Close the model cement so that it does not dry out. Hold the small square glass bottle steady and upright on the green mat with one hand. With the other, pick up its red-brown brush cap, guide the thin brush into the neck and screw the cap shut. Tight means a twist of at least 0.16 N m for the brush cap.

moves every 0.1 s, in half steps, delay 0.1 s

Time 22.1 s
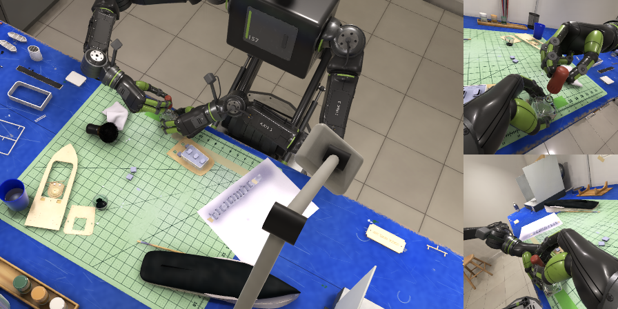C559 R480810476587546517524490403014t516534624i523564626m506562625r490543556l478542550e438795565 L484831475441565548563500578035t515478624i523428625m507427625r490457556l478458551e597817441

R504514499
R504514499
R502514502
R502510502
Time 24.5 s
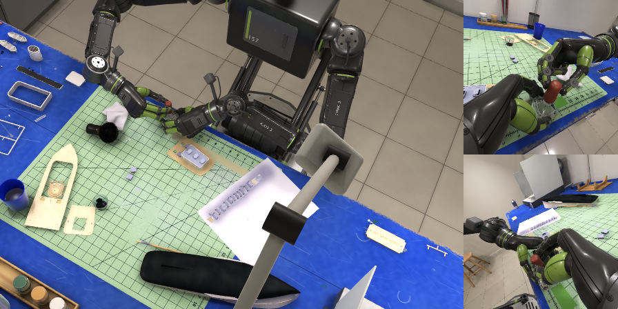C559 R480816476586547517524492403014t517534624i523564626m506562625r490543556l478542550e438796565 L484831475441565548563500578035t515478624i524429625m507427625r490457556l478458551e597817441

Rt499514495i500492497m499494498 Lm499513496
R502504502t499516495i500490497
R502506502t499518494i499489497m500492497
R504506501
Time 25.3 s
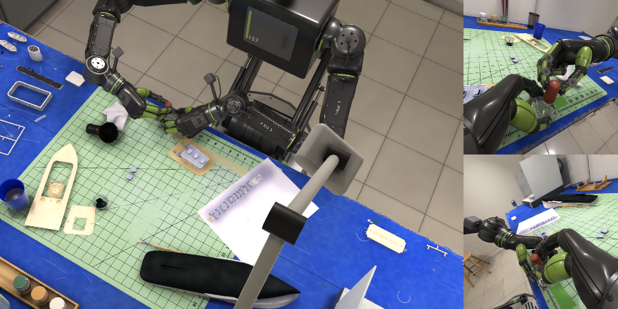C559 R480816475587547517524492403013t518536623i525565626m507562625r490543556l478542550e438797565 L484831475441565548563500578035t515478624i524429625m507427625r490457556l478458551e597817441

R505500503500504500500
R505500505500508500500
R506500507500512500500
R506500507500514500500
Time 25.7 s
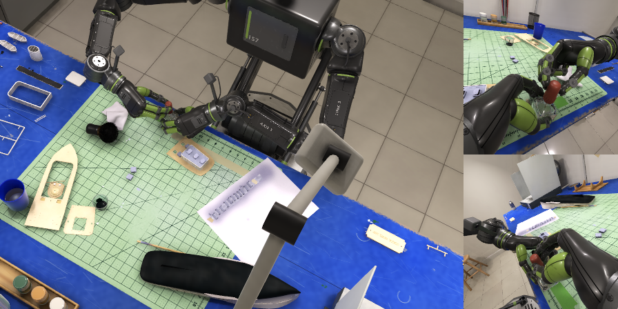C559 R480816476587547512518492402013t518535624i525565626m507562625r490543556l478542550e438796568 L484831475441565548563500578035t515478624i524429625m507427625r490457556l478458551e597817441

R505502505500514502500
R505502503500514502500
R503504503500514500500
R503504503500512500500
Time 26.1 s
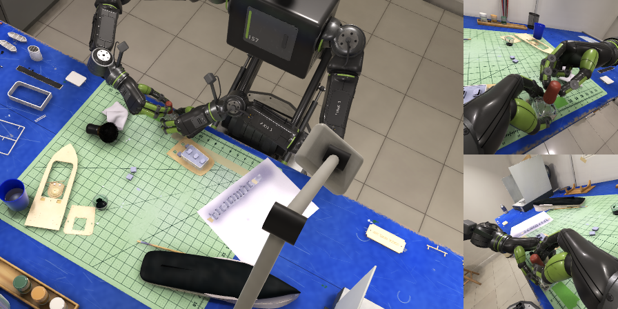C559 R480816476588547503508492401013t517536624i525565626m507562625r490543556l478542550e438794573 L484831475441565548563500578035t515478624i524429625m507427625r490457556l478458551e597817441

R503504503500510500500
hold
hold
hold
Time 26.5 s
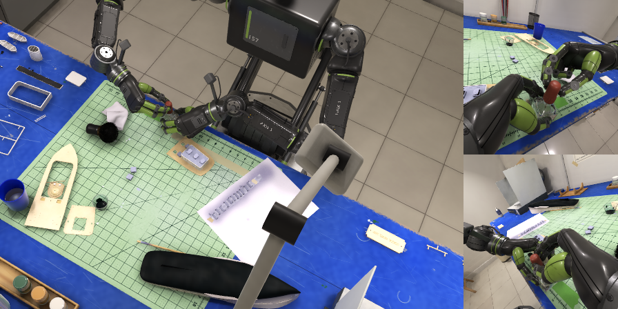C559 R480816476588547499504492400013t518536624i525565626m507562625r490543556l478542550e438793575 L484831475441565548563500578035t515478624i524429625m507427625r490457556l478458551e597817441

R505504503500504502500
R505504505500508502500
R505504505500510500500t497516494i497487496
R503504505500512500500
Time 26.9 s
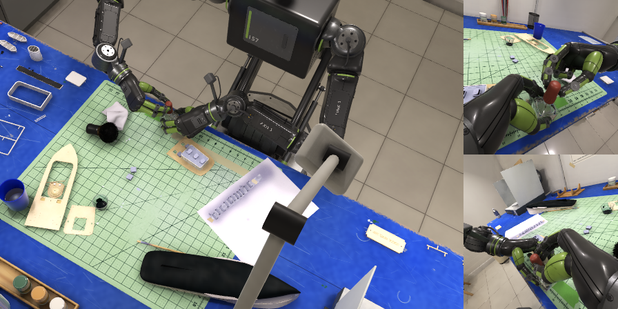C559 R480816476588547495499492400013t518536623i525565626m507562625r490543556l478542550e439792578 L484831475441565548563500578035t515478624i524429625m507427625r490457556l478458551e597817441

R503504505500512500500
R503498503500512500500t499514495i499490497m499493497
R503498503500512500500t500511496i499492497m499494497
R503498503500512500500
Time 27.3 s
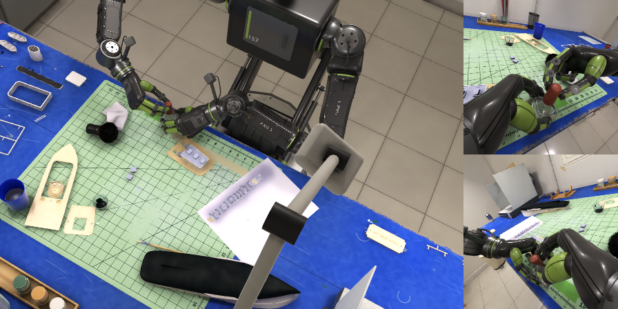C559 R480817477587547488490492401013t515535624i524564626m506562625r490543556l478542550e439790582 L484831475441565548563500578035t515478624i524429625m507427625r490457556l478458551e597817441

R501500504500512500500m500495498
R502500502500512500500t501512496i499493498
R502500502500512500500t501513496i499492498m500494498
R502500502500510500500t501515495i499491497m500493497
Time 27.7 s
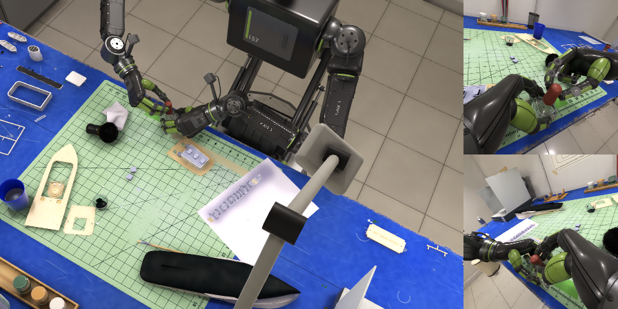C559 R480817477586547480482492402013t515535623i524564626m506562625r490543556l478542550e440788585 L484831475441565548563500578035t515478624i524429625m507427625r490457556l478458551e597817441

Rt502516495i498490497m500492497
Rt502517494i498489496m499491496
hold
hold
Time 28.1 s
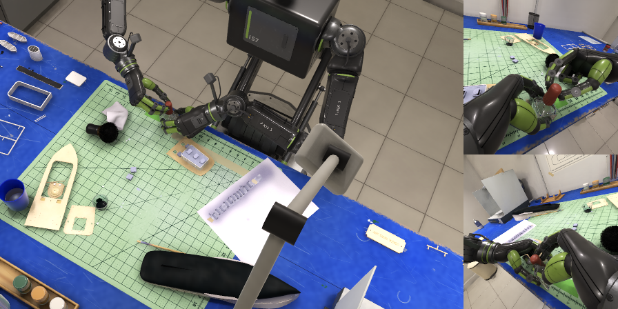C559 R480817477586547478480492402013t515535623i524564625m506562625r490543556l478542550e440787586 L484831475441565548563500578035t515478624i524429625m507427626r490457556l478458551e597816441

R502498500502502502500
R502498498505506503500
R503500497507508505500
R504500499507508505500
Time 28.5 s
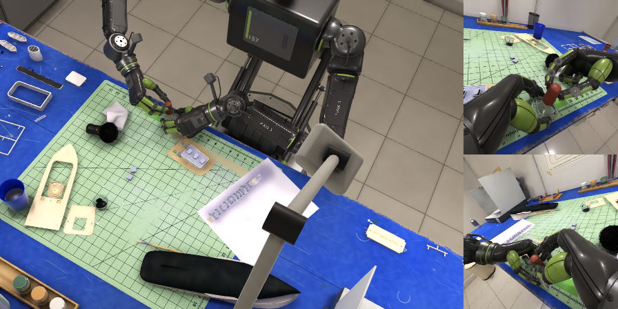C559 R480817477584549477476495403013t516535623i524564625m506562625r490543556l478542550e440786586 L484831475441565548563500578035t515478624i524429625m507427626r490457556l478458551e597817441

R504500501505510503500
R504500501502514502500t502511496i498492498m500495498
R505502503502516500500t502512496m500494498
R503502503500514500500t502515495i498491497m500493497
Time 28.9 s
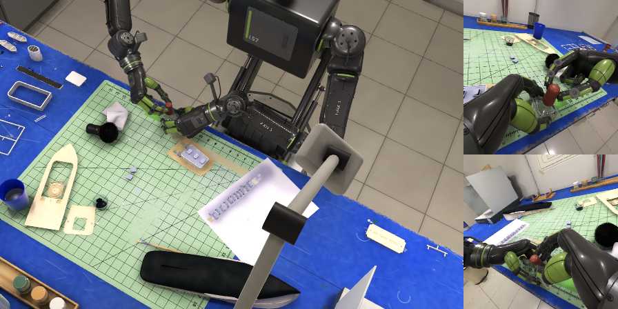C559 R481818477581551471468497405013t516534623i524564625m506562625r490543556l478542550e441784589 L484831475441565548563500578035t515478624i524429625m507427626r490457556l478458551e597817441

R502502502500512500500t502517494i498490497
R504502501500510500500t502518494i498489497m500492497
hold
hold
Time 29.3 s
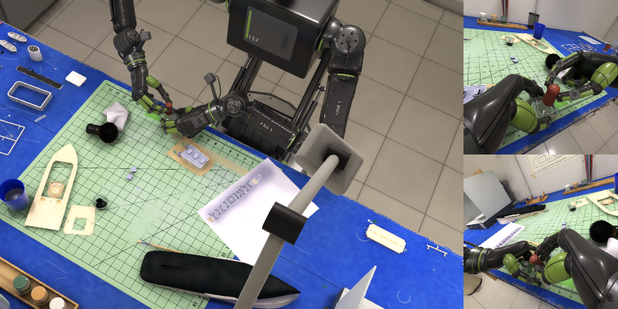C559 R481818477579551465461496408013t516535624i523564626m506562625r490543556l478542550e441782590 L484831475441565548563500578035t515478624i524429625m507427626r490457556l478458551e597817441

hold
Rt502513495i499492497m500494497
Rt501505498i500497499m500498499
Rt500499500i500501500m500501500
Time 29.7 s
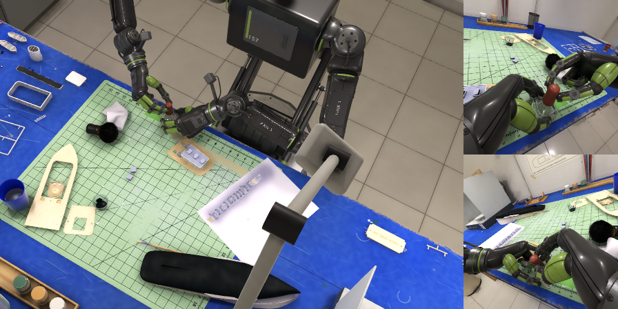C559 R481818477579551465461496408014t516534624i524564625m506562625r490543556l478542550e441782590 L484831475441565548563500578035t515478624i524429625m507427626r490457556l478458551e597817441

Rt500497500i500503500m500504500
Rt500495500i499505500m500506500
Rt499489500i500509500m500510500r500498503l500499503
Rt499489501i500506500r500499503
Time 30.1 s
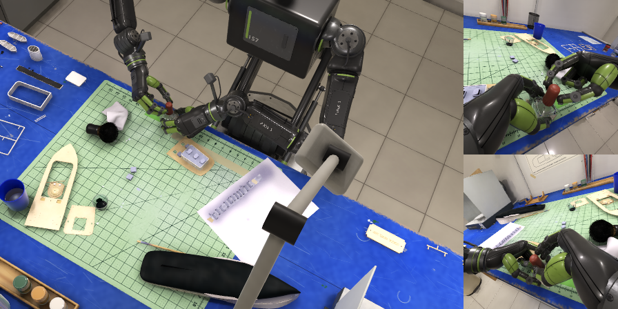C559 R481818477579551465461497408026t516528624i523570626m506568625r490543557l478541551e441782590 L484831475441565548563500578035t515478625i524429625m507427625r490457556l478458551e597817441

Rt499493501i500502500r500498506l501498506
Rr500499504l501499503
hold
Rt500501500r500500502l500500502
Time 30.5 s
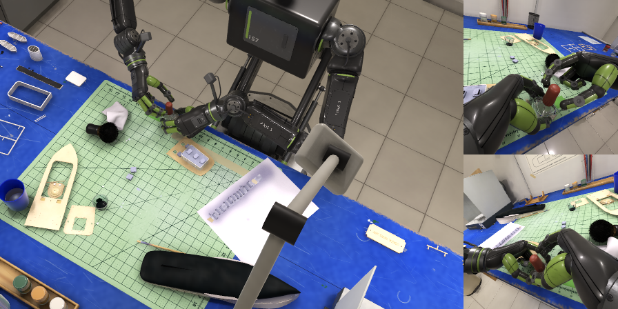C559 R481818477579551465461497408037t515521625i523572626m506573625r490541562l478540556e441782590 L484831475441565548563500578035t515478625i524429625m507427625r490457556l478458551e597817441

R502498500502498502500l500500503
R502496500503496503500r500500502l500500502
R503494497502494508500r500500502l501500502
R505494497505490513500
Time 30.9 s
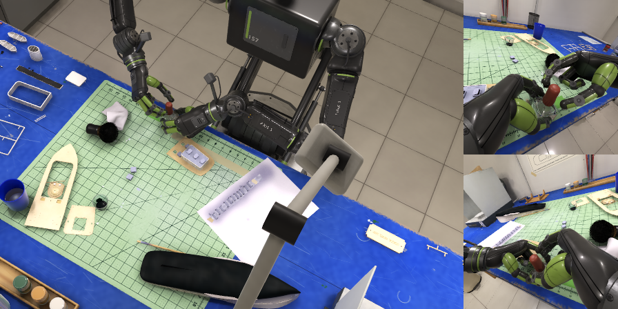C559 R481818477578553468464497407036t515521625i523572626m506573625r490541565l478539559e441783589 L484831475441565548563500578035t515478625i524429625m507427625r490457556l478458551e597817441

R505494497506486517500
R503492497507482521500r500499501
R503490495507478525500
R505490495508476527500
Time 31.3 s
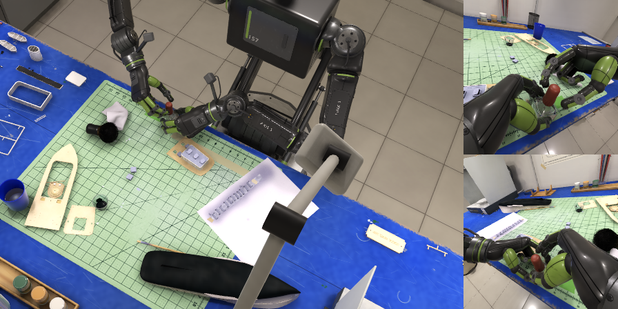C559 R481817477573566481477497403036t515522625i523572626m506573625r490540566l479539560e439784585 L484831475441565548563500578035t515479625i524429625m507427625r490457556l478458551e597817441

R507490496506474527500
R507490496504474528500e491502465
R507490494502474528500e491498459
R507492494501472526500
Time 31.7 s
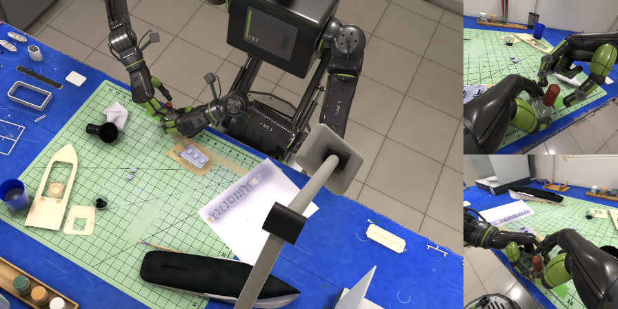C559 R482816477560580496496498400036t515522625i523572626m506573625r490540566l479539560e437785577 L484831475441565548563500578035t515479625i524429625m507427625r490457556l478458551e597817441

R507492496499472525500
R508492498499472525500
R508492498499472523500
R506492499496472521500
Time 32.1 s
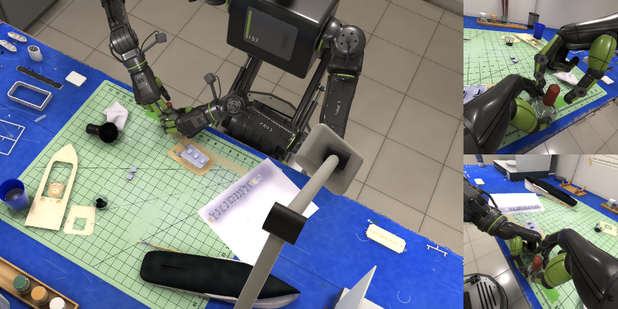C559 R482816476545589507518498402036t515522625i523572626m506573625r490540566l479539560e436786569 L484831475441565548563500578035t515479625i524429625m507428625r490457556l478458551e597817441

R506494499495470517500
R508496498495470515500
R508498498495470515500
R506496499495470513500
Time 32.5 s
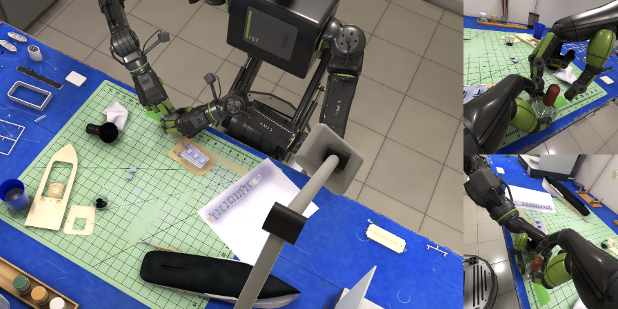C559 R483815476531594512539498408036t515522625i523572626m506573625r490540566l479539560e436786563 L484831475441565548563500578035t515479625i524429625m507428625r490457556l478458551e597817441

R504496499496470509500
R504496501496468509500
R505496503496468509500
R505498503494468509500
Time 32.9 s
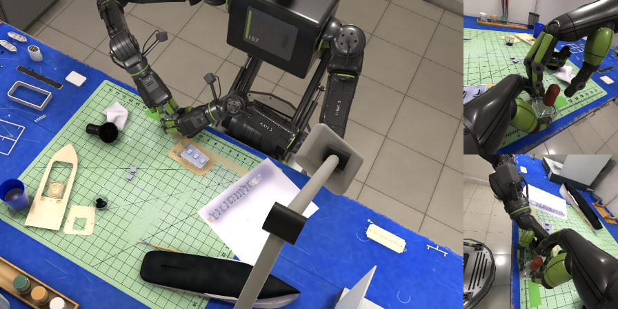C559 R483815476521597514560499420036t515522625i523572626m506573625r490540566l479539560e436787557 L484831475441565548563500578035t515479625i524429625m507428625r490457556l478458551e597817441

R504498501493468508500
R506498501493468508500
R506498499493468508500e501496477
R506498499495466505500m500499501
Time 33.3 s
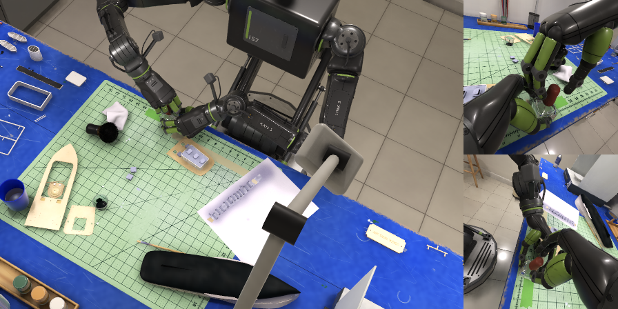C559 R483815476512598513577499436036t515522625i523572626m506573625r490540566l479539560e437787552 L484831475441565548563500578035t515479625i524429625m507428625r490457556l478458551e597817441

R504498501495466505500
R502498502493466506500m500499500
R502498502493466504500
R504498501493464504500
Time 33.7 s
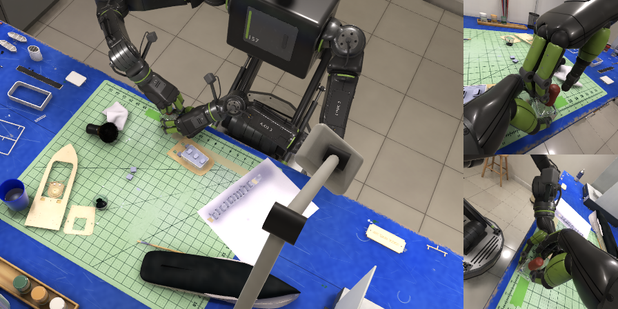C559 R483815476506599511591499458035t515522625i523572626m506572625r490540566l479539560e437788547 L484831475441565548563500578035t515479625i524429625m507428625r490457556l478458551e597817441

R504498501495464503500
R504498501495464503500
R502498502494464501500
R502498502494464501500t500501500i500499500 Lt501477494i499511498m499512497
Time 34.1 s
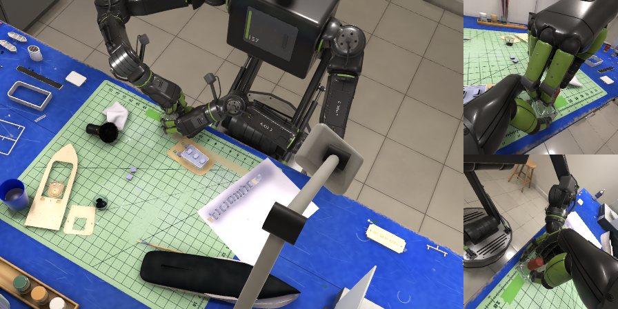C559 R483815476502600507599499484035t515522625i523572626m506572625r490540566l479539560e439789541 L484831475441565548563500578035t515479625i524429625m507428625r490457556l478458551e597817441

R502498502494464501500
R504498501494464501500
R502498502496462501500e508496472
R502498502496462501500m500499500 Lt501479495m500511497
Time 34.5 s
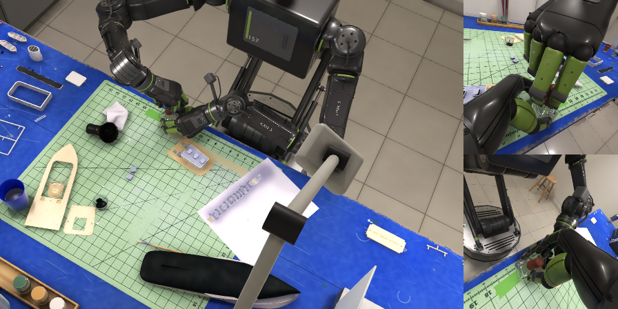C559 R483816476500600503599499511034t515522625i523571626m506572625r490540566l479539560e440789536 L484831475441565548563500578035t515479625i524429625m506427626r490457556l478458551e597817441

R502498500496462501500 Lt501480495i499510498
R502498500498462500500e509490474 Lm500510497
R502498502498460500500e505472476 Lt501481496
R502500502498462500500t500501500i500499500e504462479
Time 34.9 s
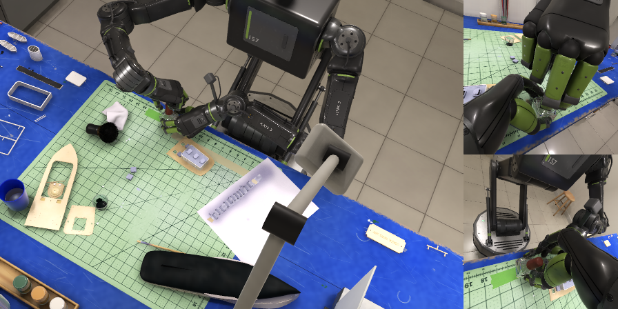C559 R483816476500600501592500539034t515522625i523571626m506571625r490540566l479539560e442786530 L484831475441565548563500578036t515479625i524429626m507427626r490457556l478458551e597817441

R502500502500464500500e506464478
R502500500500468500500e508472478
R502498500500474500500e505478487 Li499509498
R502498502500480500500e504476489 Lt501481496
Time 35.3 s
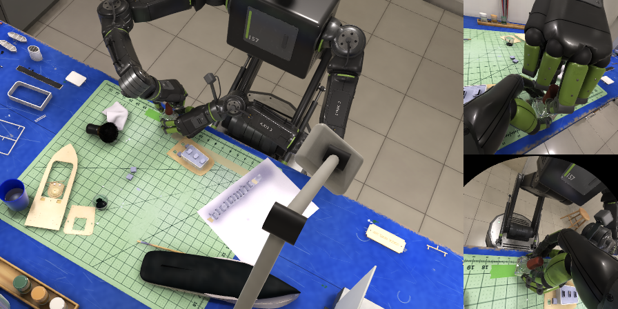C559 R483816476500600500580500560032t515523625i523570626m506571625r490540566l479539560e443780526 L484831475441565548563500578036t515479625i524429625m507427626r490457556l478458551e597816441

R502498502500486500500
R502500502498492500500e501486496
Re498488502
hold
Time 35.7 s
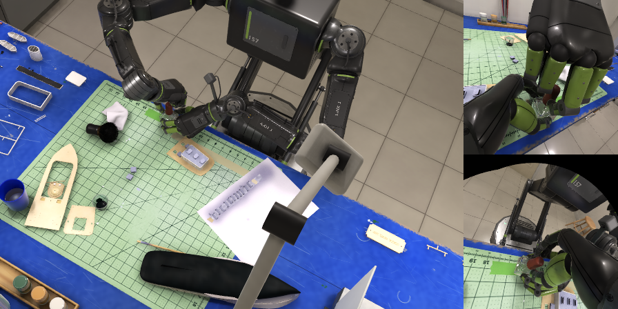C559 R483816476500600500575500566032t515523625i523570626m506571625r490540566l479539560e444776526 L484831475441565548563500578036t515479625i524429625m507427626r490457556l478458551e597817441

hold
hold
Rt500506500i500495500m500495500
hold
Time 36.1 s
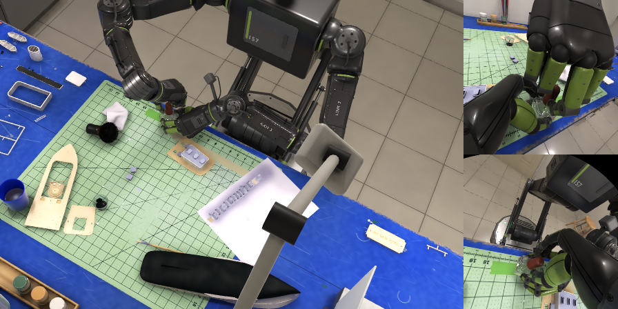C559 R483816476500600500576500566030t516524625i523569626m506570625r490540566l479539560e443776526 L484831475441565548563500578036t515479625i524429625m507427626r490457556l478458551e597817441

Rt499505500i500494500m500495500
Rt499505500i500494500m500495500
Rt500505500i500494500m500495500
Rt500505500i500494500m500495500
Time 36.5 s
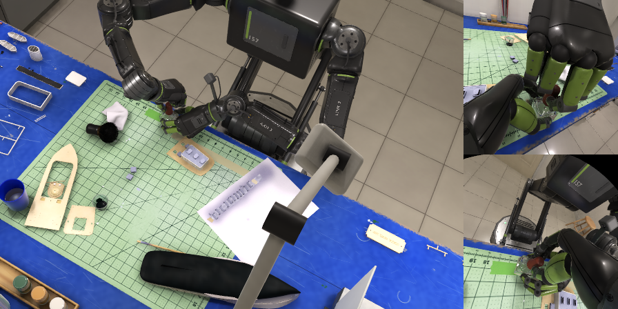C559 R483816476500600500576500565016t515531625i523562626m506563625r490540566l479539560e443776526 L484831475441565548563500578036t515479625i524429625m507427626r490457556l478458551e597817441

Rt500500499i500499500m500495500
Rt501507498i500496499m500498499
Rt502520493i499491496m499493496r500500498l500500498
Rt503525491i498488495m499491495r500500497
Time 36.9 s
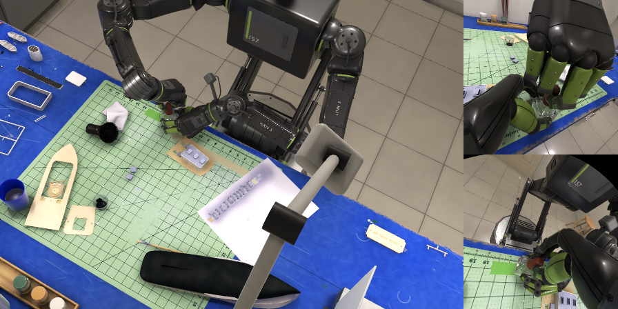C559 R483816476500600500576500565013t515532624i524560626m506560625r490540566l479539559e443776526 L484831475441565548563500578036t515479625i524429625m507427626r490457556l478458551e597817441

Rr500500497l501500497
R502496500i497488496m500491496r500500497
R500496498r500500497l501501498
R500496498500504500500t503523491i498487495m500490495r500500497l500500498
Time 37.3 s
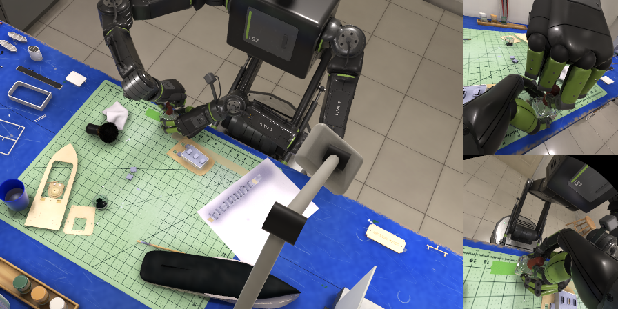C559 R483816476500600500576500566012t515533624i523560626m506560625r490540562l479540556e444776526 L484831475441565548563500578036t515479625i524429626m507427626r490457556l478458551e597817441

R502496500500512500500t503524491i498486495r500500497l500500498
R502498502500522500500r500501497l500500498
R502498502500530500500m499489495r500501497l500501498
R500498502500534500500l500501498 Lt502482496
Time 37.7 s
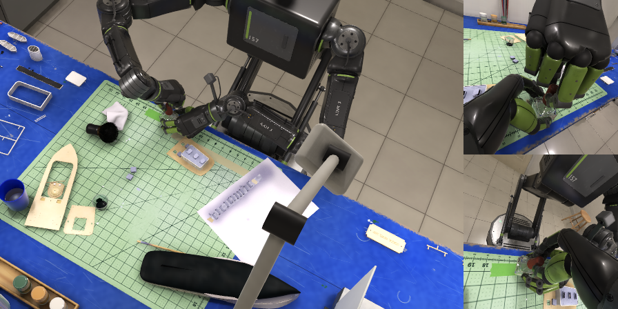C559 R483816476500600500584500554012t514533624i524560626m506561625r490541558l479540553e442777529 L484831475441565548563500578036t515479625i524429625m507427626r490457556l478458551e597817441

R500498502500538500500
R502498502500538500500r500501499l500501498
R502498500500538500500
R502498500500540500500t505525491i497486495m500488495r500501499e489496533
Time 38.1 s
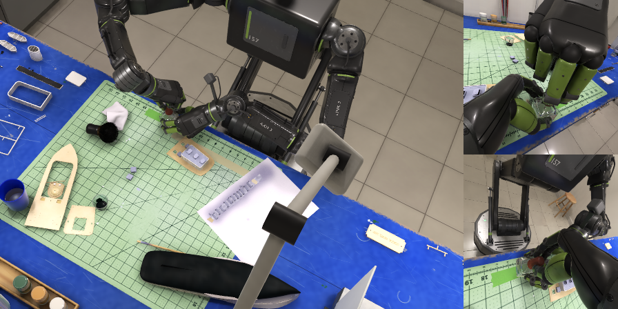C559 R482816476500600500596499528012t514534624i524560626m506561625r490541557l478541551e440778535 L484831475441565548563500578036t515479625i524429626m507427626r490457556l478458551e597817441

R502498502498540500500t505525490i497485494r500501499
R502498502498538500500t505526490m500488494r499502499 Lt501481495
R500500502500538500500t504526489
R500498500500540500500t504527489i496484494m499487494
